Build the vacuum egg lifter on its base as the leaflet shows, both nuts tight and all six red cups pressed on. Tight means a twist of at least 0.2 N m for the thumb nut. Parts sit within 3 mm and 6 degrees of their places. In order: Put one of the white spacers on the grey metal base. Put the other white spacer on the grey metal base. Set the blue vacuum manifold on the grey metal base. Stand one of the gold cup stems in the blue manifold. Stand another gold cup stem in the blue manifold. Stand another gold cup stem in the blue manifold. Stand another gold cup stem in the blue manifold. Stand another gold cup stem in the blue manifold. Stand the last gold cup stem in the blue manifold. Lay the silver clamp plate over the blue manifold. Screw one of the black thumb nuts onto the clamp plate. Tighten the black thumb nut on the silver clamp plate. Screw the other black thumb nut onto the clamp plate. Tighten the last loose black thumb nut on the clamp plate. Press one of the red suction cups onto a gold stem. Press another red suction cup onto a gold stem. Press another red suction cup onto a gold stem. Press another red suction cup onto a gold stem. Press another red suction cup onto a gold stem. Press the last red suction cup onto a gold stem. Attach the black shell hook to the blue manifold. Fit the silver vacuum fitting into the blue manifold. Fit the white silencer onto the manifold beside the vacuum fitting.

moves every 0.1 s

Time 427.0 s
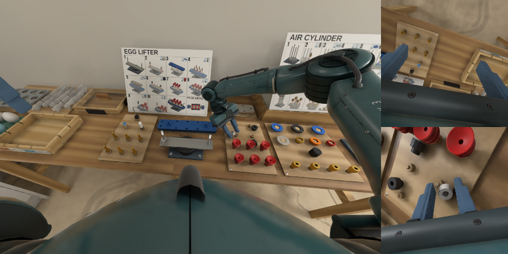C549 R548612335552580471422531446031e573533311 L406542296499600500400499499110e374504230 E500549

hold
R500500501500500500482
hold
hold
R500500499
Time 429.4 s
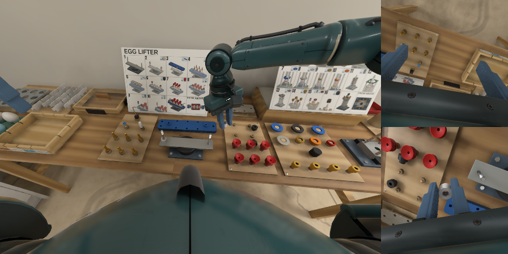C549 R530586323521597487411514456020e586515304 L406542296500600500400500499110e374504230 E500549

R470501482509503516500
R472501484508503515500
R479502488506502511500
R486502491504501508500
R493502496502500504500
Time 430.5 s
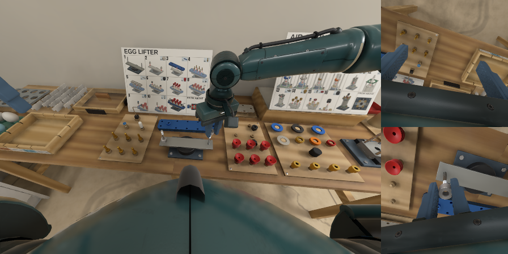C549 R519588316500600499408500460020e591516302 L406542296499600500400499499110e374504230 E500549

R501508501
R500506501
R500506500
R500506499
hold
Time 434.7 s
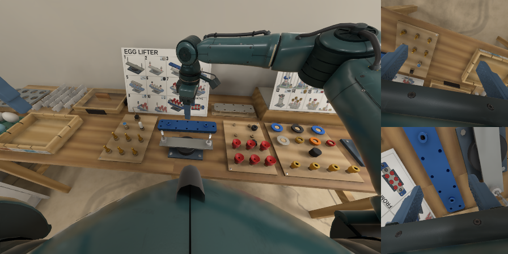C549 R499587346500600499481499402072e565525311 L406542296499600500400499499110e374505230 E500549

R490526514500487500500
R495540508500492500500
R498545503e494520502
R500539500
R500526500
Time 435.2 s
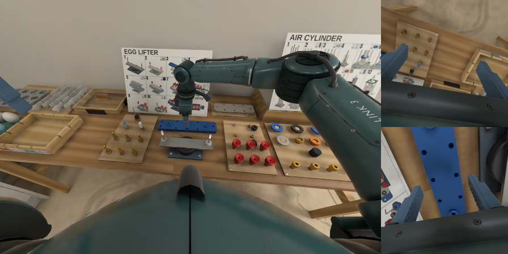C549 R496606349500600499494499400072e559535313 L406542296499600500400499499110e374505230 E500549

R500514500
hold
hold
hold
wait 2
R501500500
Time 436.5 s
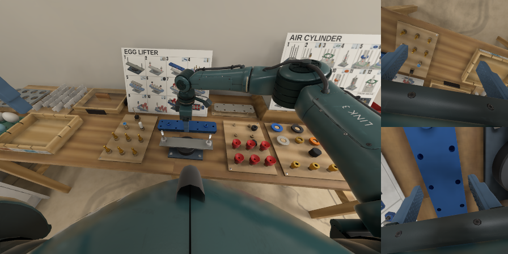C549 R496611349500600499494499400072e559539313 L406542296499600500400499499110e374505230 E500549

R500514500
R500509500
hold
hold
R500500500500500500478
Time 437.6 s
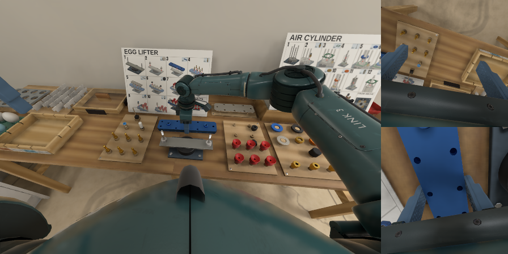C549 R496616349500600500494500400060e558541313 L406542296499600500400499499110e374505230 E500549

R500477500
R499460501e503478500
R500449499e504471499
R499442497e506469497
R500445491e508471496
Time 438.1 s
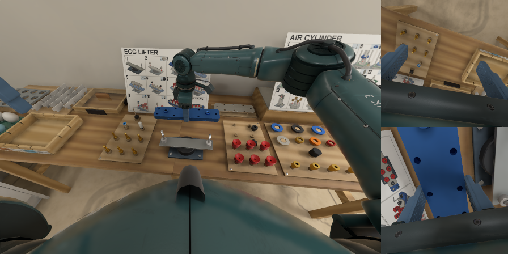C549 R496593348500600500494500400060e561530312 L406542296499600500400499499110e374505230 E500549

R500464474500501500500e513478496
R500483456e519483495
R499494446e517489496
R500497449499501500500e513490496
R500499460e508493497
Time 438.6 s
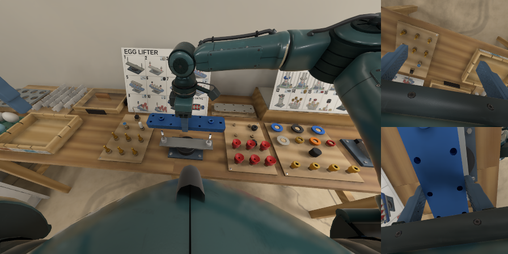C549 R496586325500600500492500400060e569521310 L406542296500600500400500499110e374504230 E500549

R500501472e505495498
R499500485
hold
hold
hold
hold
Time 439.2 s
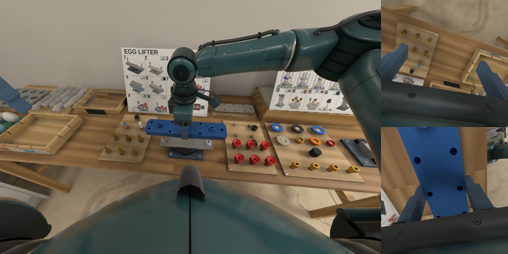C549 R496587320500600499492499400060e570520309 L406542296499600500400499499110e374504230 E500549

R500501500501501500500
R500504500
R500504499
R499503499
R499503500
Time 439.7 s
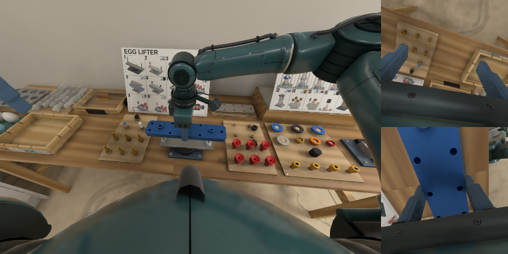C549 R496589320500600500491500400060e569521310 L406542296499600500400499499110e374505230 E500549

R500503500
R500503500
R500504499500500500500
hold
hold
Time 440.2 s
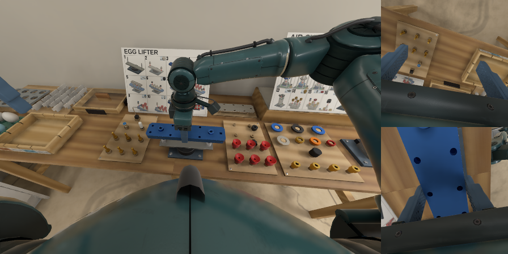C549 R496592320501600501491501400060e569522310 L406542296499600500400499499110e374505230 E500549

hold
R500504500
R500511500
R500517500
R500518499
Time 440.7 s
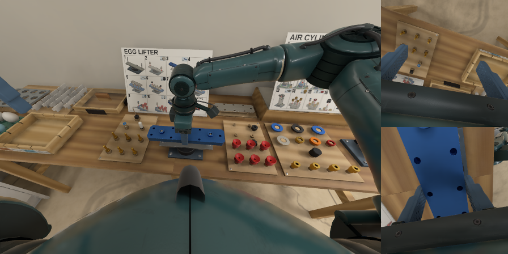C549 R496596320501600500491500400060e569525311 L406542296499600500400499499110e374505230 E500549

R500516499
R500512499
R500506499
R500501499
hold
hold
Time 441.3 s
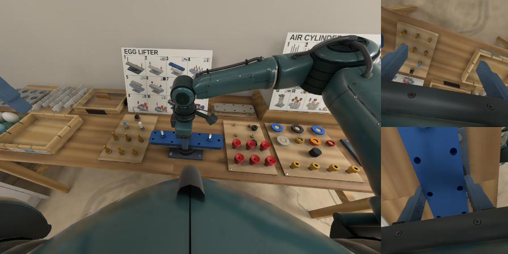C549 R496602320501600501491501400060e568528311 L406542296499600500400499499110e374505230 E500549

R500502499500501500512
hold
hold
hold
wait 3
L497502501500500499500
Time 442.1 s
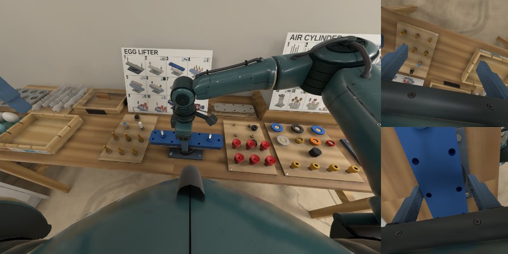C549 R496603320501600501491501400072e568528311 L406542296499600500400499499110e374505230 E500549

L493505502501500498500
L489509503501500497500e493515497
L487514504501501496500e492520497
L485518506502502496500e490527498
L485523508502503495500
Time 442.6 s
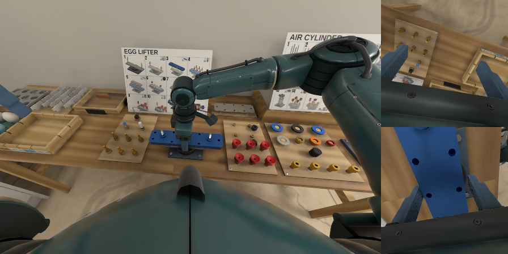C549 R496603320501600501491501400072e568528311 L400548297506600502400506500110e370514229 E500549

L488528511501505494500e490536508
L492533515501507494500e491540512
L497536518501509495500e493540517
L504536521501512497500e497538524
L511535524500514499500e499537531
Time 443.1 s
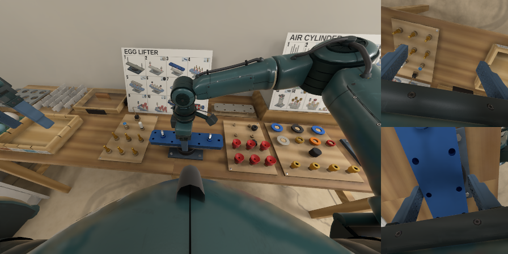C549 R496603320501600501491501400072e568528311 L397566306516599503402515515110e366535237 E500549

Re499499500 L517533526500516500500e503533535
L522530528501518501500e506525537
L525524528502518503500e509520538
L526520526502518505500e511516537
L525516524502517506500e512509535
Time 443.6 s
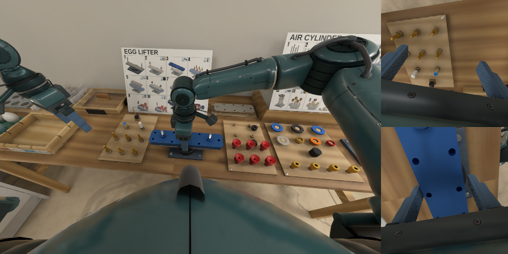C549 R496603320501600501491501400072e568528311 L409581320512599499412512546110e370548257 E500549

R500500500 L523511521502516507500e513504533
L521507518502514507500e512501528
L517505515502511506500e511499523
L511503511501508504500e508499516
L507502506501505502500e504498508
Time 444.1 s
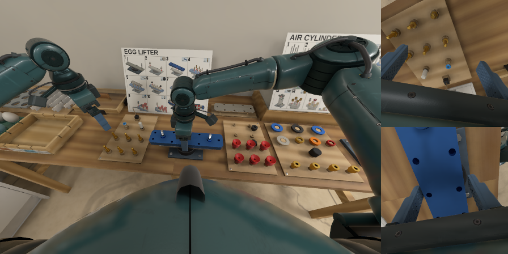C549 R496603320501600501491501400072e568528311 L418585329501600499425501566110e376549271 E500549

hold
L501500500
L500500500500500500500
hold
L500500500500500500460
R501493501 L500501500500502500460
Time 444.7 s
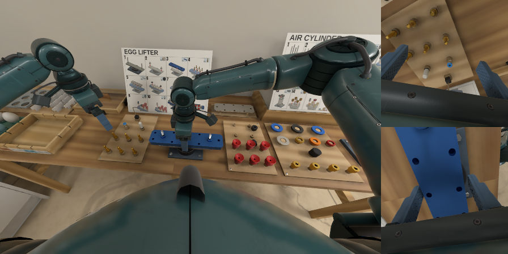C549 R496603320501600501491501400072e568528311 L419585330500600500426500567106e376549272 E500549

R502483502 L500503500500506500460
R512481511 L500506500500511500460
R525486523e520493495 L500508500500515500460
R534492533e524496494 L500509501500517500460
R538497537e526499493 L500510500500518500460
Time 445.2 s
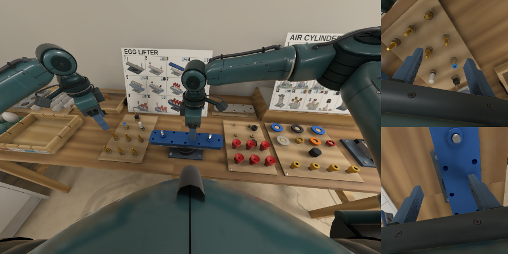C549 R505595329501600501491501400072e576525309 L419588330500600500442500581061e376550271 E500549

R539500536 L500510500500518500460
R540500537 L500510500500518500467
R539500537 L500510500500518500500
R539500537499500500500 L500511500500518501500
R538500536 L500510500500518500500
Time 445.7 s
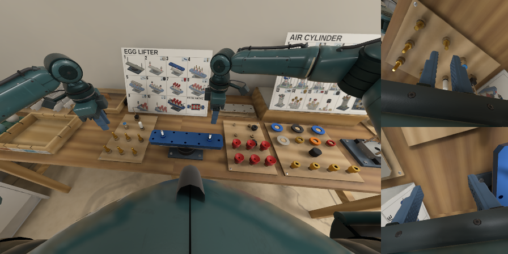C549 R526595348500600499491499400072e587528306 L419594330500600500472500596019e376551271 E500549

R540500537 L501509500500517500500
R540500537e503503499 L500507500500514500500
R539500537e498501501 L500506500500510500500
R538500537 L499503500500506500500
R538501536 L500501500
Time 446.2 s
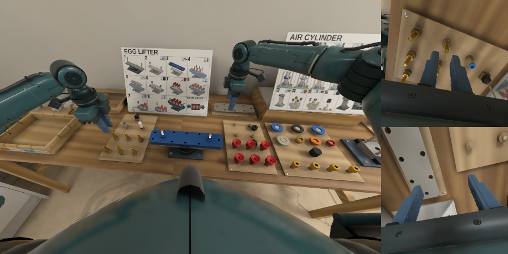C549 R545595366500600499491499400072e588530306 L419597330500600499494501600019e376552270 E500549

R532511530
R523525522
R512530512
R504526505
R500516501
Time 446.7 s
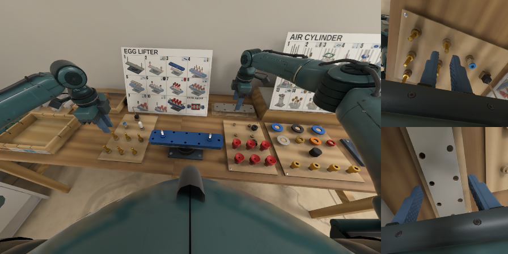C549 R558606379500600499491499400072e582539309 L419597330500600499495501600019e376552270 E500549

R499507500
hold
hold
L499506502
L499514503501499500500
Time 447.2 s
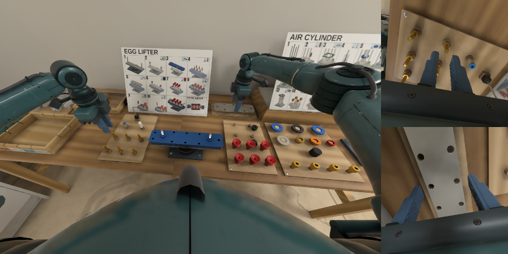C549 R557607379500600500491500400072e582540309 L419598330500600500495500600019e376552270 E500549

L499520502
L500523501
L500520501
L500516500
L499508500
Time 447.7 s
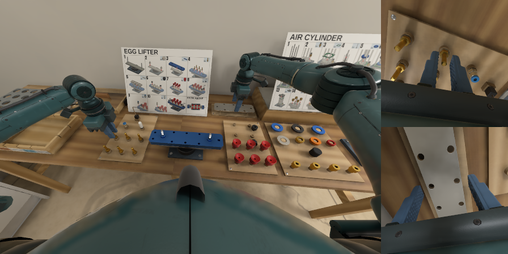C549 R557607379500600500491500400072e582540309 L419608331500600500495500600019e376556270 E500549

L500503500
hold
L500500500500500500480
hold
hold
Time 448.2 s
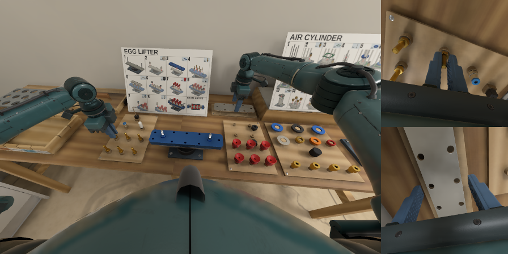C549 R557607379500600500491500400072e582540309 L419609331500600500495500600007e376556270 E500549

hold
hold
hold
L500492500
L500483500
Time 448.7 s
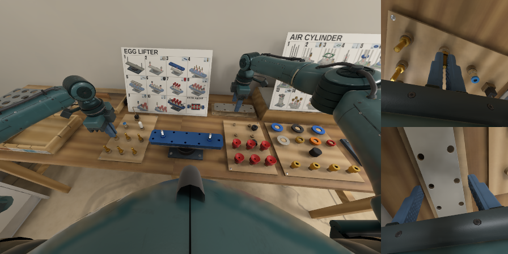C549 R557607379500600500491500400072e582540309 L419607331500600500495500600006e376555270 E500549

L500472500e499487503
L500463500e500486505
L501454500
L505453499
L522465498
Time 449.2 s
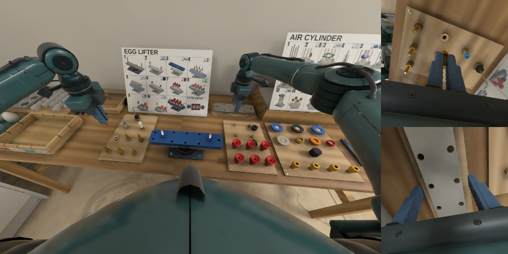C549 R557607379500600500491500400072e582540309 L421585331500600501494499600006e376549272 E500549

L539480497e514492524
L549492497e518490528
L553498496e521489529
L554500496e525494530
L553500496e528492530
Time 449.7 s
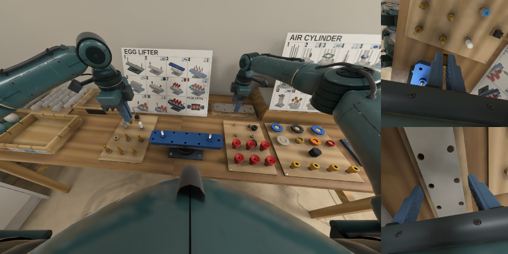C549 R557608379500600500491500400072e582540309 L448582329499600500494500600006e386545287 E500549

L553501496e530490529
L553500496500500500500e534492529
L553500497
L552500497
L554500496e541491523
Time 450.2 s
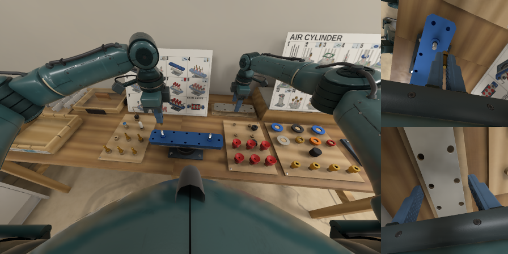C549 R557607379500600500491500400072e582540309 L476582327499600500494500600006e405542302 E500549

L554500496e543485521
L553500496e545490517
L552501497e546497514
L549506497e544501511
L541512497
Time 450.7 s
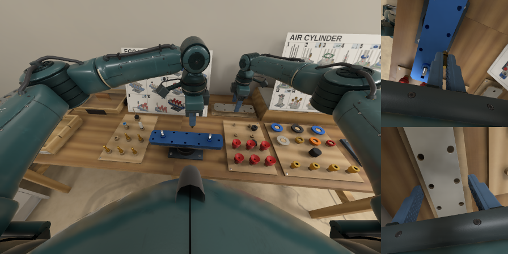C549 R557608379500600500491500400072e582540309 L504584326499600500494500600006e429538311 E500549

L525518498
L509519500
L501513500
hold
hold
hold
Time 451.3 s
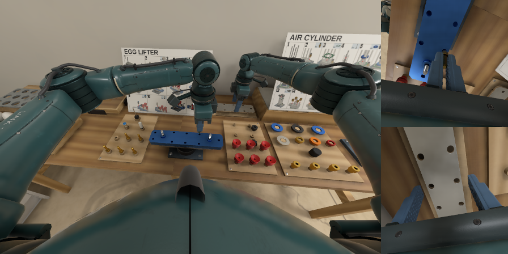C549 R557608379500600500491500400072e582540309 L508590325500600500494500600006e435542312 E500549

L500503500
L501505500
L501505500
L501504500
L500505500
